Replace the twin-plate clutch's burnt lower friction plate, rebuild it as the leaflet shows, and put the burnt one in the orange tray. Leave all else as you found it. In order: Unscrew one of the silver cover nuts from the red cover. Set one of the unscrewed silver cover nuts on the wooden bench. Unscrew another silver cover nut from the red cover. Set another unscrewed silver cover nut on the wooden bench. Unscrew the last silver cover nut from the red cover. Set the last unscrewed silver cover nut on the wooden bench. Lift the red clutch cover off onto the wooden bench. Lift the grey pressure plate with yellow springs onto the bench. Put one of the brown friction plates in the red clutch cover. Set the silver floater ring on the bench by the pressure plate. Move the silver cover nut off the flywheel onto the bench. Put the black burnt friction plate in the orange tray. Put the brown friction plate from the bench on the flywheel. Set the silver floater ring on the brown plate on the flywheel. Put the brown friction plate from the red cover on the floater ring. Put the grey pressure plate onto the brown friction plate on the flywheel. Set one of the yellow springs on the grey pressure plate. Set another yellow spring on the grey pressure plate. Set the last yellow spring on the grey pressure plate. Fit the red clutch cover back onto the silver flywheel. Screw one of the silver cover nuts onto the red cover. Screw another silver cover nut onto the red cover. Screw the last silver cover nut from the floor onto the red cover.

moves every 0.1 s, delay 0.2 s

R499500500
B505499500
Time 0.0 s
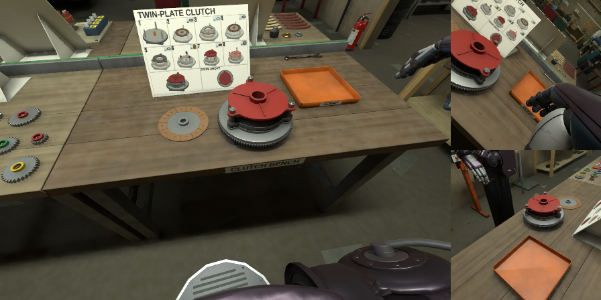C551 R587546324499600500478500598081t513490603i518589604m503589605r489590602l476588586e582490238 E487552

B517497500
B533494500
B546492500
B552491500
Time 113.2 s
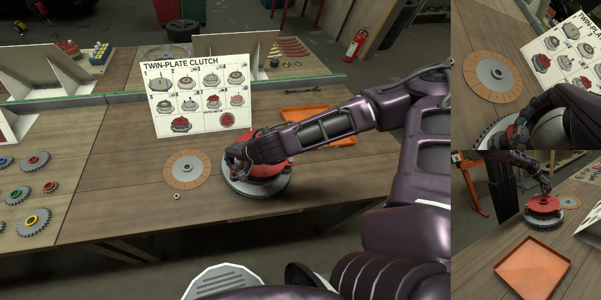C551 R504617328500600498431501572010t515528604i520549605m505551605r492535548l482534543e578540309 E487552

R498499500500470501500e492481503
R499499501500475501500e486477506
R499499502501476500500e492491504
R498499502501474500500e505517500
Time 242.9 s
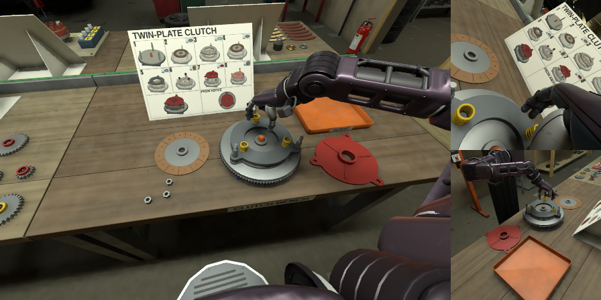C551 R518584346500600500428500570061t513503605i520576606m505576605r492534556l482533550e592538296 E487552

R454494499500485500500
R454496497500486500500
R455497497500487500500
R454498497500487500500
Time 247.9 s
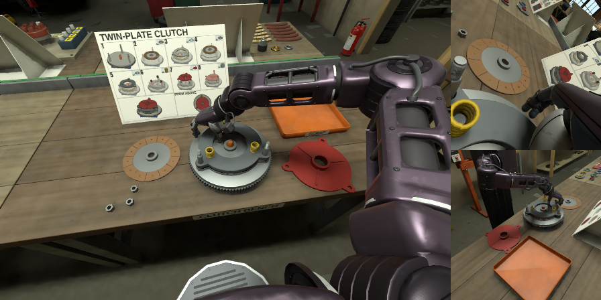C551 R483602346500600499408500538062t513502605i520577606m505576605r492534556l482533550e566541316 E487552

hold
Rt500510500i500490500m500488500
Rt500508500i500496500m500495500
Rt500503500i500495500m500499500
Rt500505499i500495499m500495499r500500499
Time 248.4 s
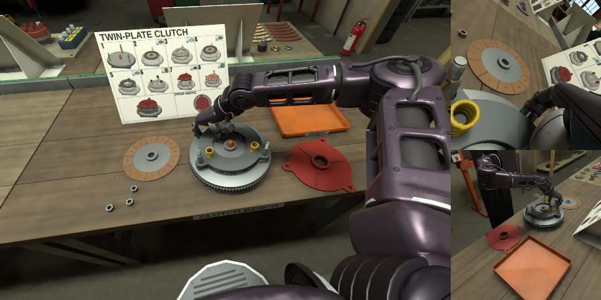C551 R483602345500600499408500538040t513513605i520566606m505565606r492534556l482533550e566541316 E487552

Rt502523494i499487497m500487496r500500498l500500498
Rt504539485i498480494m499479492r500500497
Rt505542482i498478494m499478491l501500498
Ri498477494m499477491r500500498l501501498
Rt504538485i498479495m500478492r500500498
Rt503533489i498482496m500481494r500500498l500500498
Rt502525493i498486497m500485496r500500498l500500498
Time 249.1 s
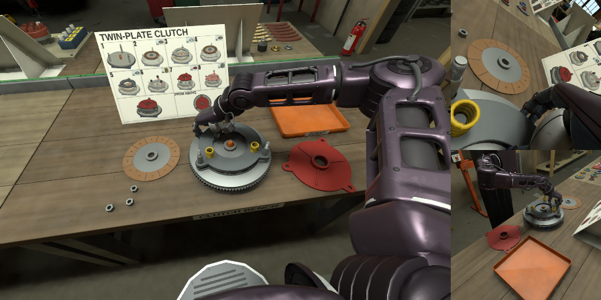C551 R483602346500600499408500538035t513515605i520563606m505563605r492534551l482534546e566541316 E487552

Rt501517496i499490498m500489497r500500498
R500498499t501512498i499493499m500492498r500500498l500500498
R500497499t500509498i499495499m500493498r500500498
R500495499t500508499i499496499m500494498r500501499l500501499
R500494499t500512498i499494499m500492498
R500493499t501519496i499490498m500489497
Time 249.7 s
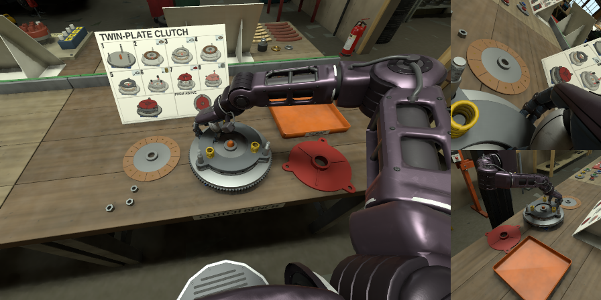C551 R484602345500600499408500538038t513513604i520563606m505563606r492534549l482534544e566541316 E487552

R500493498t502529492i499485497m500484495r499501499
Rt502531491i499483496m499482494
Rt502529491l500500499
Rt502527492i498485496m499484494r500501499
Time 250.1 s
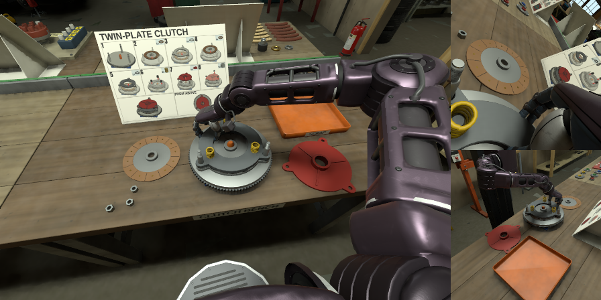C551 R484601345500600499408500538036t513515605i520563606m506563606r492535548l482535544e567541315 E487552

Rt502523494i498487497m500486495
Rt501519496i499489498m500488496r500501499
R500495499500500499500t501515497i500491499m500490497
R499493498500500498500t500512498i500493499m500491497
R499492498499500497500t500511498m500492497
R499496498499500496500t500505499i499495499m500494499
